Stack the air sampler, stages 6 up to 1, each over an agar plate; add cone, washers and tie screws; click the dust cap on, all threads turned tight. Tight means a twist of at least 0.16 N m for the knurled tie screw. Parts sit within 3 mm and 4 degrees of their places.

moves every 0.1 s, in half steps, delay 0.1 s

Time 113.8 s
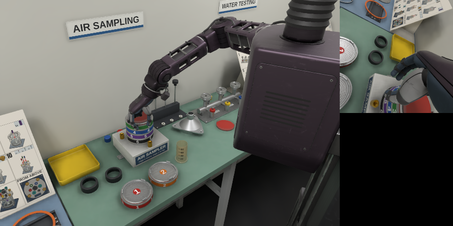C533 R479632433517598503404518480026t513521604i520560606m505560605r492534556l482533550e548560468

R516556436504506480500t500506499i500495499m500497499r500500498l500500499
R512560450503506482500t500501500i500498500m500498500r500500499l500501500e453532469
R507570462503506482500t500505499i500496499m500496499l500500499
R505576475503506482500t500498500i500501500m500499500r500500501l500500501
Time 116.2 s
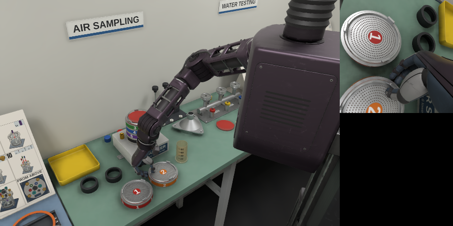C533 R484670416543590505411544489014t513525604i520552605m505551605r492534556l482533551e529582451

Rt500503500i500495500m500495500
Rt500504500i500495500m499500500
Rt500501500i500499500m500499500
Rt500506498i499498499m500497498r500500499l500500499
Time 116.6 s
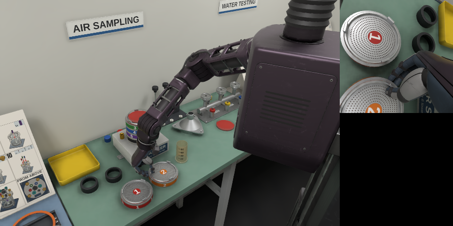C533 R484670416543590505411544489009t513526605i520548606m505548606r492534556l482533551e529582451

Rt501511497i499496498m500495498r500500498l501500498
Rt501513496i499494498m499494497r500500497
Ri499495498l501500498
Rt501513496i499494498m500493497r500500498l501500498
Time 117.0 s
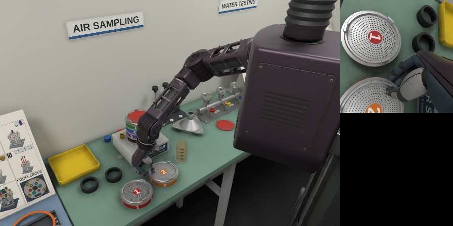C533 R484670416543590505411544489007t513527604i520547605m505548605r492534553l483533549e529582451

Rr500500498
Ri499495498m500494498r500500498l500500498
hold
R500492497r500500498l500500498
R500476497
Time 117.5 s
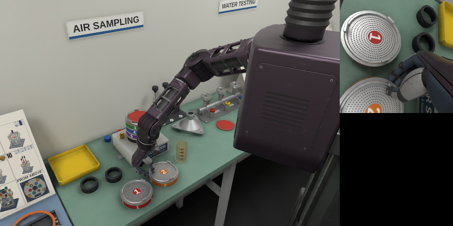C533 R484670416543590505411543489007t513527605i520546605m505547605r492533551l483533546e529582451

R499446498r500500498l500500498
R500412497
R500388497e503434531
R500374497r500501499l500501499e503424531
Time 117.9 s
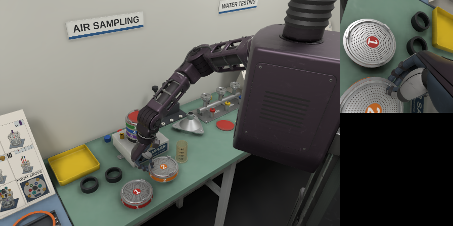C533 R484661416543590505410543490007t513527604i520547605m505547606r492533549l482533544e530577455

R500376497
R499382498500500497500
R494396505
R489414515r499501499l500501500
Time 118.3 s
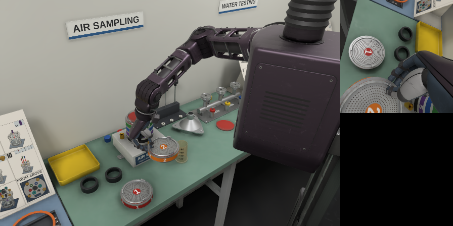C533 R484638416543590505410543490007t513528604i520547605m505547606r492534548l482534543e532563460

R481432527
R473448542
R463466558
R453482572e497484500
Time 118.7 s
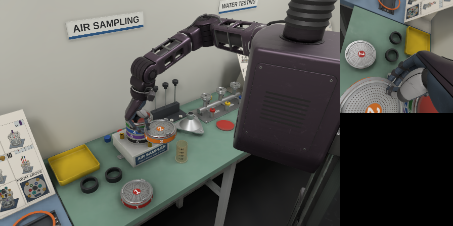C533 R481624422543590505411544489007t513528604i520547605m505547606r491535547l482535543e533555462

R445490584
R437494596
R437500599
R439506597
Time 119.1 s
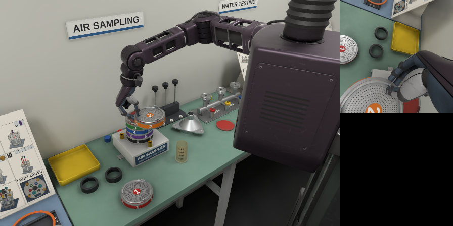C533 R470621438544590505411544489007t513528604i520547605m505547606r491535547l482535543e532554462

R452514579
R468524551
R486524523
hold
